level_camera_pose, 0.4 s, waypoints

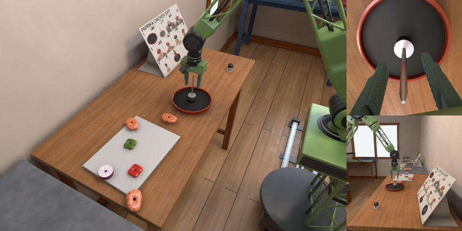R 89 710 955, 0 100 0, -89 0 45, 51. Base. Camera 815, 0 69 72, 100 1 0
R522678489500600500411500545051 B500500500

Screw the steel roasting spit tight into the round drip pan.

R522678489500600500401500510056
